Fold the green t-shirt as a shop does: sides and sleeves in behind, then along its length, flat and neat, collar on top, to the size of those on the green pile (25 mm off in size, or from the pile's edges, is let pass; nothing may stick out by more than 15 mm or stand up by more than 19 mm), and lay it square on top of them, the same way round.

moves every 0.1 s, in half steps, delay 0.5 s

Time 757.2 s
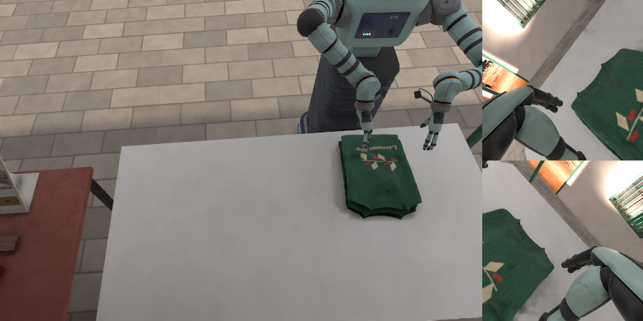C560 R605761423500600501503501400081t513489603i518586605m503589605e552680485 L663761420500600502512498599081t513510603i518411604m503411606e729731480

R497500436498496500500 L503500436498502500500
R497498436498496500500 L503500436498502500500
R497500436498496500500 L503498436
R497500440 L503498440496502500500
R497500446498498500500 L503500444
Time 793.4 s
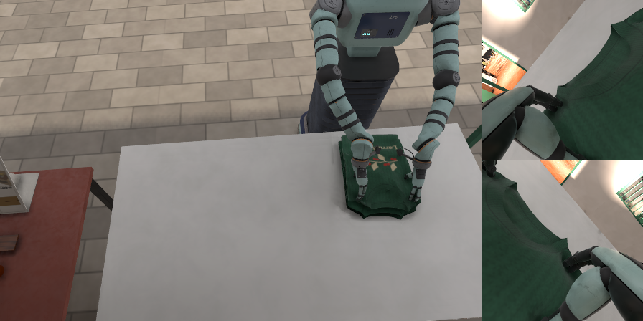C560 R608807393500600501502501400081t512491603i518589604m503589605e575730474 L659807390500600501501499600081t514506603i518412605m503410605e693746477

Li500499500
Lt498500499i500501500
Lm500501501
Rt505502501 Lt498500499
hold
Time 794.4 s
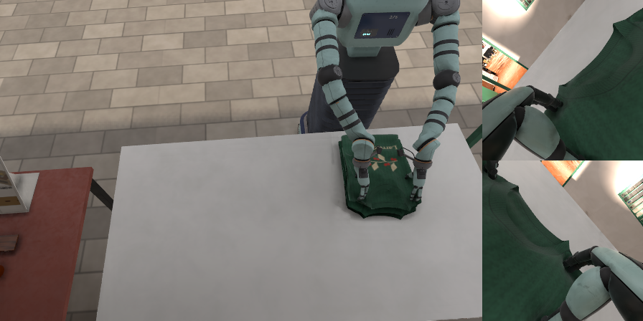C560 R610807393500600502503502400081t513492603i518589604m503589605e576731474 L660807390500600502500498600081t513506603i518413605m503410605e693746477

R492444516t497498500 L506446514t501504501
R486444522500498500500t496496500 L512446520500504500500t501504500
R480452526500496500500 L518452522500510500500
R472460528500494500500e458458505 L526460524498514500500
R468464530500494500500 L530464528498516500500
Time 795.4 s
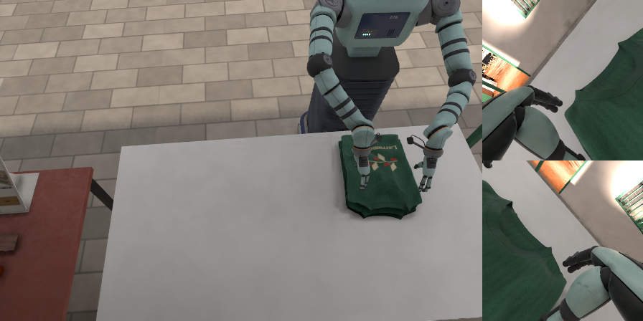C560 R606792397500600500506500400081t513489603i518589604m503589605e562715474 L665792394500600500506500600081t513510603i518411604m503411606e710745478

R481474542502494500500 L521474538500508500500
R483476546502494502500 L519476542502506500500
R487478548502494500500 L517478546502506502500
R489478550502492500500 L515478548502506502500
R489478552502492500500 L513482550502504500500
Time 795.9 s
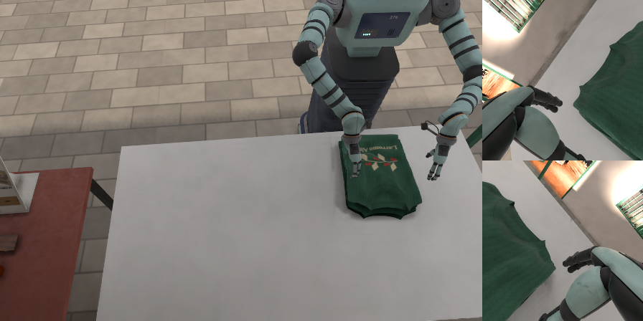C560 R597784407500600499511499401081t513490603i518589604m503589605e548706479 L673783402500600499519501598081t513510603i518411604m503411606e725744483

R493484538 L507486536
R496494518500498500500 L502494516500502500500
L500498502
hold
hold
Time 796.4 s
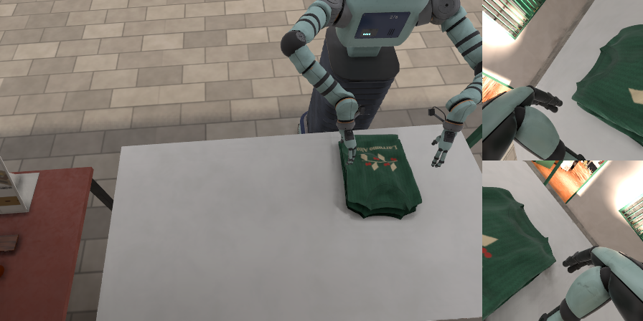C560 R593778419500600499518499402081t513490603i518589604m503589605e538700485 L678777414500600499526501597081t513510603i518411604m503411606e737742489

hold
hold
hold
hold
hold
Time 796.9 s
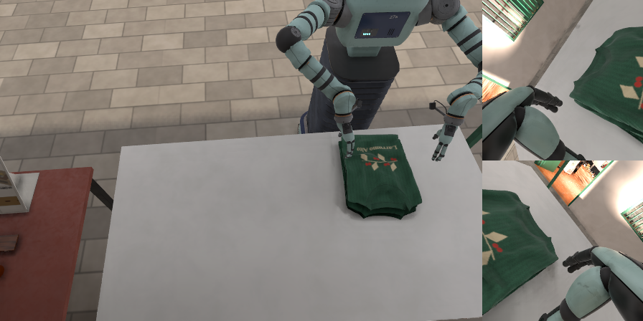C560 R592777424500600499520499402081t513490603i518589604m503589605e535699488 L679776418500600499527501596081t513510603i518411604m503411606e740742491

hold
hold
hold
hold
hold
hold
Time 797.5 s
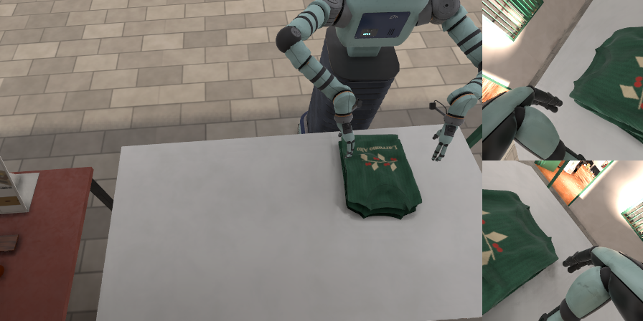C560 R592777424500600499520499402081t513490603i518589604m503589605e535698488 L679776418500600500527500596081t513510603i518411604m503411606e740742491

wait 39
R502494506 L498494506
R508484522500504500500 L490484524500498500500
R515472542500508500500e502478506 L483474544500494500500
R519466552500508500500e500474508 L479470554502494500500
R519468554502508500500e504474506 L477470556502494500500
R519472554502510500500 L477472554500494500500
R519472552502510500500 L477472552500494500500
R519474552502508500500 L479474554502494500500
R517476552502508502500 L479476556502494500500
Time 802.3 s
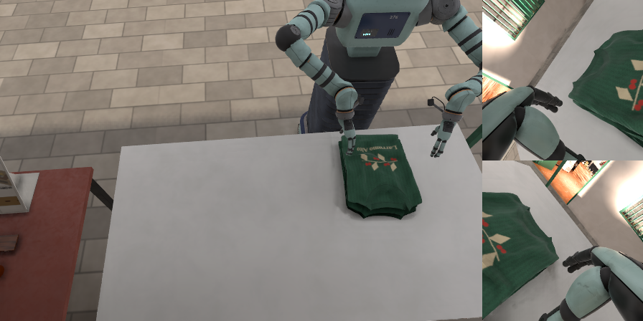C560 R594774428500600499517499401081t513490603i518589604m503589605e534696489 L677774422500600499525501597081t513510603i518411604m503411606e741741491

R517478554500508502500 L479478556502492500500
R519480556500508500500 L479478556502492500500
R519480556502508500500 L481480558502494500500
R517480556502508500500 L481480558502494500500
R517482558502508500500 L481482558502494500500
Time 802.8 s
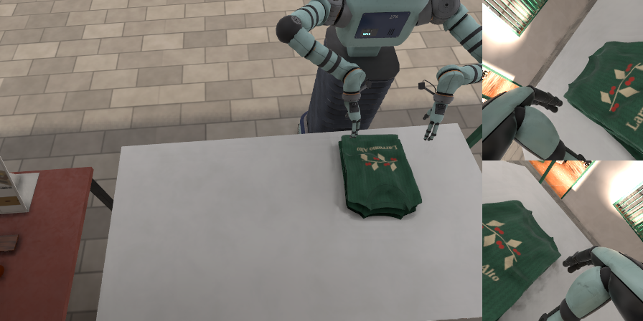C560 R599766442500600500508500400081t513490603i518589604m503589605e535689491 L671767437500600500519501598081t513510603i518411604m503411606e743737491

R519484558500508500500 L479482560500492500500
R519486558500508500500 L481482560500492500500
R517488554502508502500 L483486556502494500500
R510492534 L489490536
R502494512500502500500
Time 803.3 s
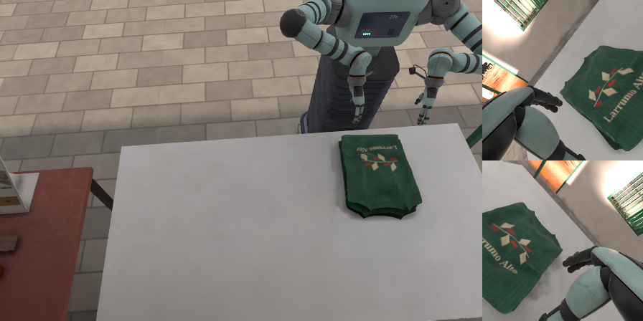C560 R604761457500600500500500400081t513490603i518589604m503589605e538683491 L666762453500600500513500599081t513510603i518411604m503411606e742731488

hold
R500498500
R500498502
hold
hold
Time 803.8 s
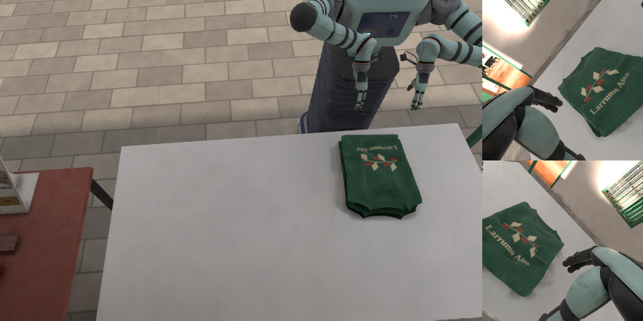C560 R609758470500600500494500400081t513490603i518589604m503589605e546677489 L661758467499600500507500600081t513510603i518411604m503411606e737723484

hold
hold
L500498502
hold
hold
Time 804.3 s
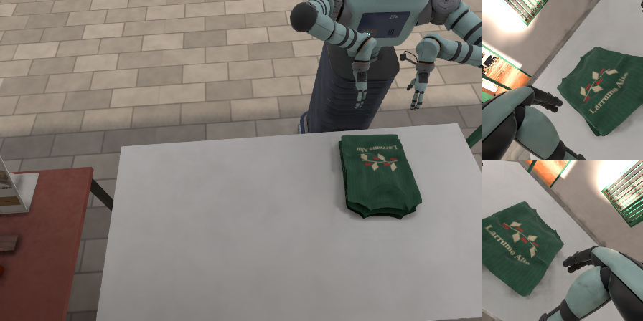C560 R609758470500600500493500400081t513490603i518589604m503589605e546677490 L661758467500600500507500600081t513510603i518411604m503411606e737722484

hold
hold
hold
hold
hold
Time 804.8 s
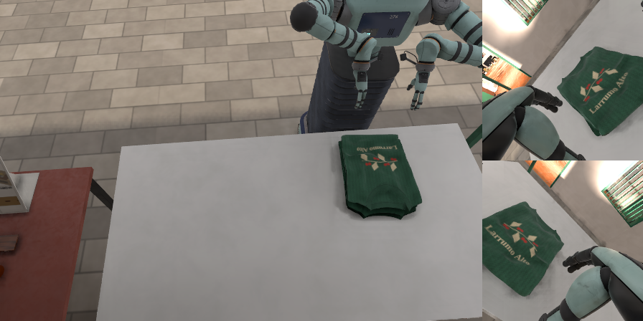C560 R609758470500600500493500400081t513490603i518589604m503589605e546677490 L661758467499600500507500600081t513510603i518411604m503411606e737723484

done
